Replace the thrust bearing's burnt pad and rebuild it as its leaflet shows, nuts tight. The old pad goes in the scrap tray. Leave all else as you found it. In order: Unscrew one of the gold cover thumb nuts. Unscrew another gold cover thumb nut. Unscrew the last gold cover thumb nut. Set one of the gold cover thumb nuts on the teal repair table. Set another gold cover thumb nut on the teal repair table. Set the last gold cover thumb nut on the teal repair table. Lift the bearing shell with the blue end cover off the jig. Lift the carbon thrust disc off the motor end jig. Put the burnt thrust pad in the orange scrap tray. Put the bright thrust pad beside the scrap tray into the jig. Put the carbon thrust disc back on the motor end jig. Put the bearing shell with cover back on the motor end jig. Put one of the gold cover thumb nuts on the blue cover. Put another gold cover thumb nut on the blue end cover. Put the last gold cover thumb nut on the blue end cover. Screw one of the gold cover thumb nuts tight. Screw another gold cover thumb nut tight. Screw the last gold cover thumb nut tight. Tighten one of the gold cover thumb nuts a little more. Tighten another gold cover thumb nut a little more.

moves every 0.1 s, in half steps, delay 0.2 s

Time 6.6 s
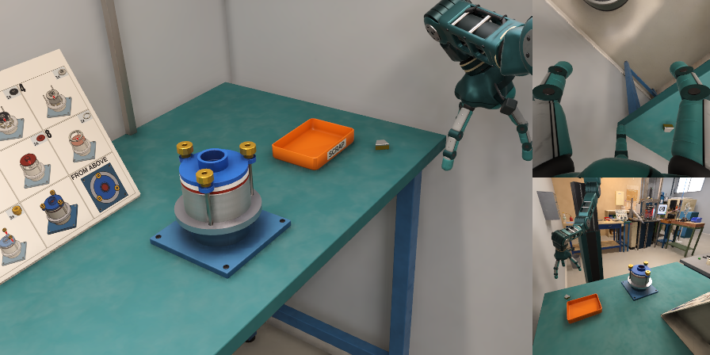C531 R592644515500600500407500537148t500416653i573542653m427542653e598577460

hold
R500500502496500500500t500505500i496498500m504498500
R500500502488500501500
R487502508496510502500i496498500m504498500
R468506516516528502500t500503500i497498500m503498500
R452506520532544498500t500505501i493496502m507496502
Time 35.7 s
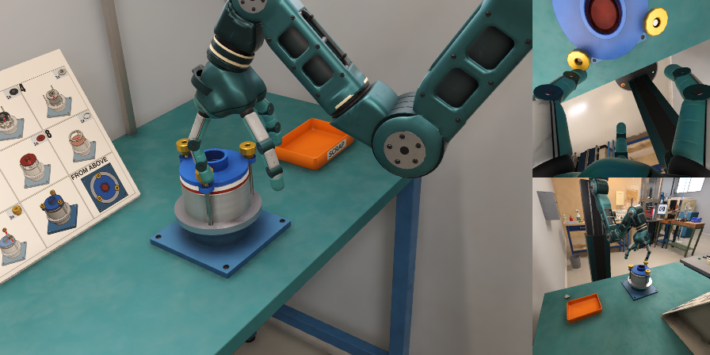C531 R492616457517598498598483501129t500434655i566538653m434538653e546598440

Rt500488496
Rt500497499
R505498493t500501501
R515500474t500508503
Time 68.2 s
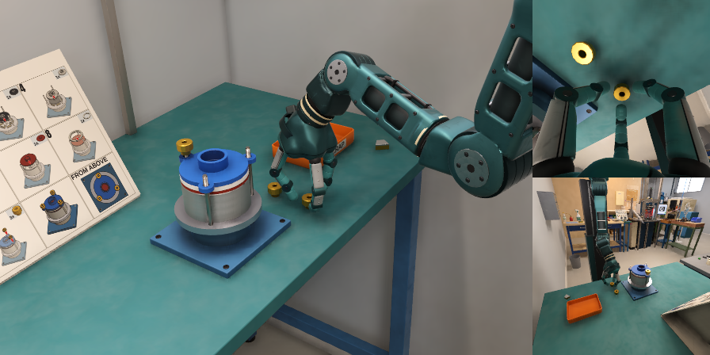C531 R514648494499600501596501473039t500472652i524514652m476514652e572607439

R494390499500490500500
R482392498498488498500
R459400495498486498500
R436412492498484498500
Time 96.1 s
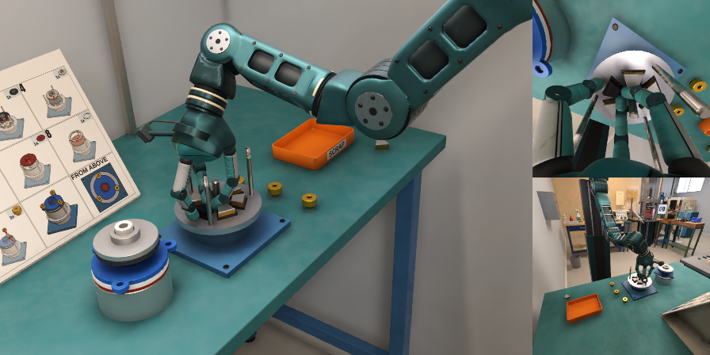C531 R474641473499600498560502580020t500461653i507504653m493504653e540590452

Ri499500499
Rt500503500i497498500m502499500
R500502496t500505500i496498500m503498500
R497500494500498500500t500505500
R497502494t500506500
R497502494t500506500
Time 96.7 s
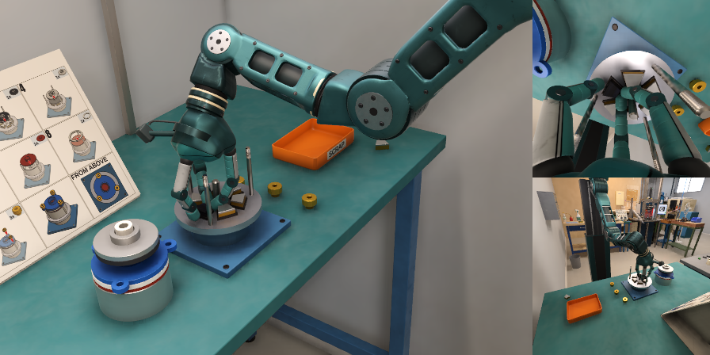C531 R474640472498600499559502580016t500466653i507504654m493504653e540590452

R497502492t500506500
R497504492500498500500t500502499i495497497m505497497
R499504492t500506497i490494494m510494494
R499504494498498500500t500510496i485491491m515491491
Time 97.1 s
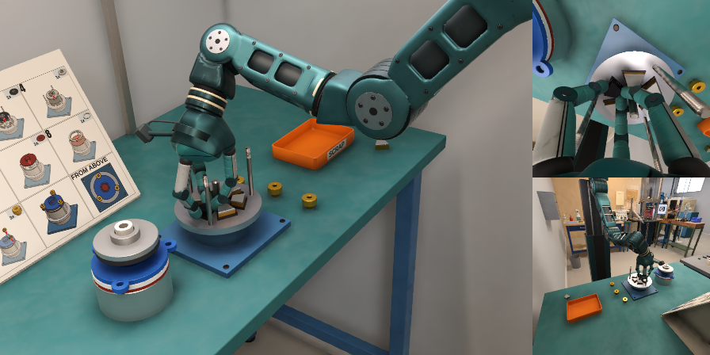C531 R473640472498600499559502581014t500470653i507504654m493504654e540590452

Rt500511496i484491489m516491489
R497502494498498498500
R495504495
R495502495500498500500i484491490m516491490
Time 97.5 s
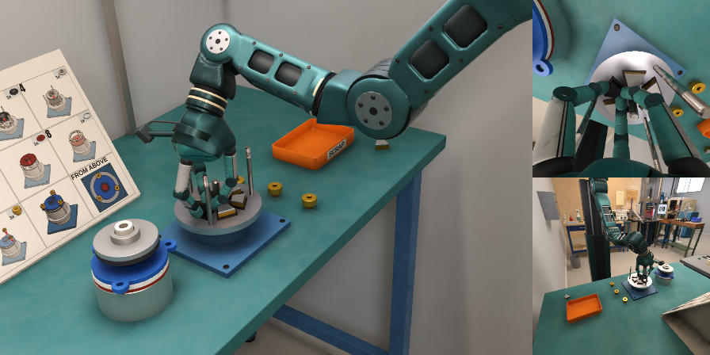C531 R474640472498600499558502581012t500471652i506504653m494503653e540590452

R497498494
R497492494
R497472494
R497452494
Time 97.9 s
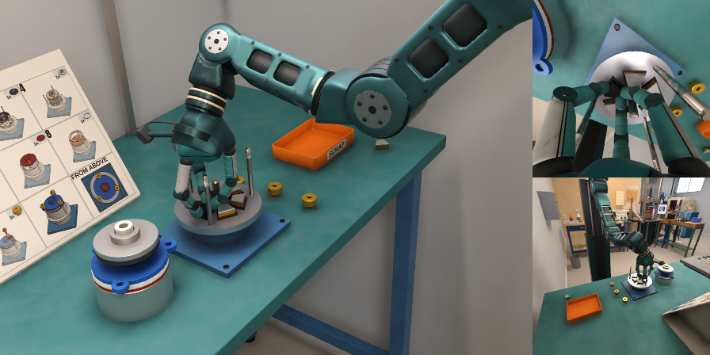C531 R474640472499600499557502582012t500471652i506504653m494503653e539590452

R498438496
R500434502500502500500t500506498i488493493m512493493
R506424515500512500500
R518422532500524500500
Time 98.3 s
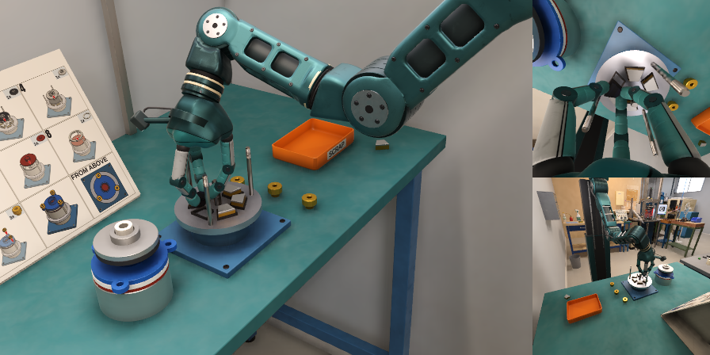C531 R473629472498600499558502582012t500471652i506503653m494503653e538589453

R537444558500534498500
R556476578498540498500t500508498i487492492m513492492
R564504591498546498500t500507498i488493492m512493492
R564520595500548498500
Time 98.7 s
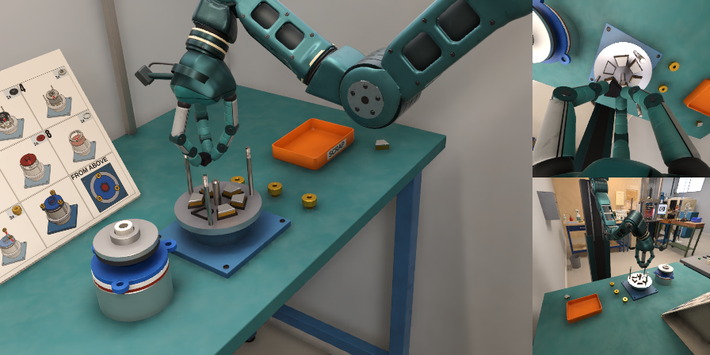C531 R478618480499600499571502570012t500471652i506504653m494503653e541588458

R562530593502550498500
R560536591502552500500i488493493
R558536592502554500500t500508498i487492492m513493492
R558532592502554498500t500509497i485492491m514492491
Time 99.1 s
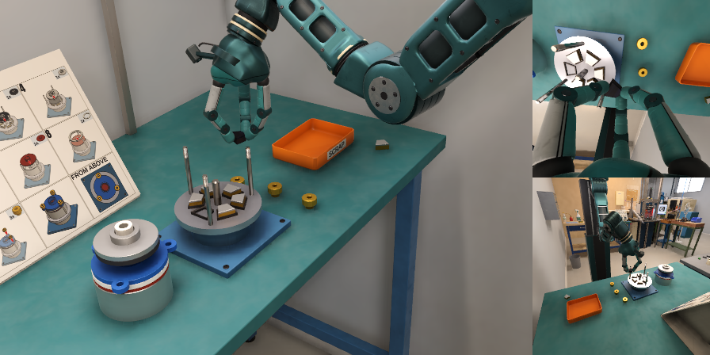C531 R492622499499600499591502541012t500471652i506504653m494503653e550591463

R558530594502554498500t500510496i484491489m516491489
R562532595502552500500
R562534593502548500500t500510496
R562534591502546500500i484491490
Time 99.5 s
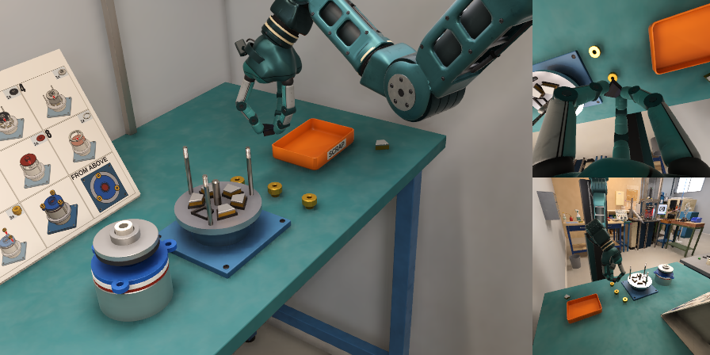C531 R504629518500600499600500503011t500471652i506503653m495503653e557591468

R559532587502540500500t500510497m516491490
R555530582502534500500
R540522564502524500500
R526512543502516500500
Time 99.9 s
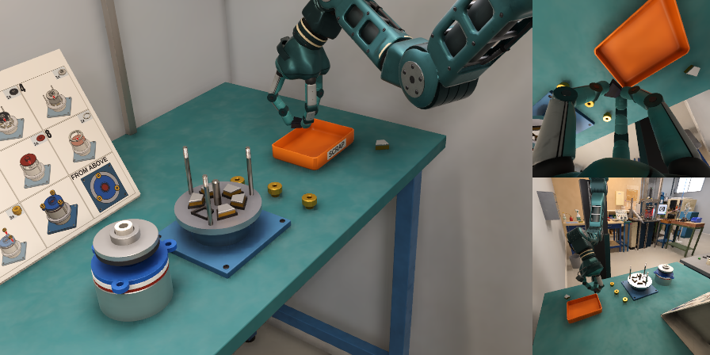C531 R518637539499600499595500470011t500471652i506503653m495503653e562588474

R511504521
Rt500507498i488493493m512493493
R500500498502500500500
hold
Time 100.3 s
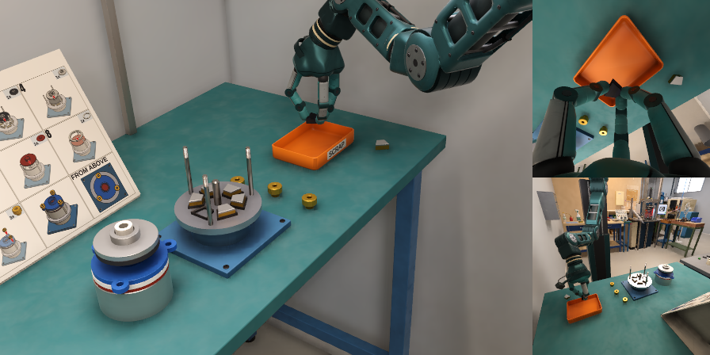C531 R522639545499600500593500463011t500471652i506503653m495503653e563586477

hold
hold
R501524510
R502548516
